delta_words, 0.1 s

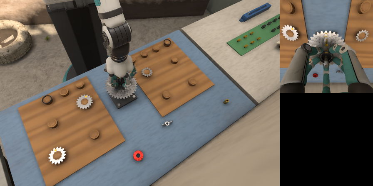R -49 632 403, 0 100 0, 93 0 -36, 41, tips 0 -29 146, 26 -9 146, 17 23 145, -17 23 146, -27 -9 146. Base. Camera 770, 4 88 47, 100 -5 0

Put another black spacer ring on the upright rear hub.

R down 3 close 3t500501500i497501499m500499500r501498499l502501499 B500500500
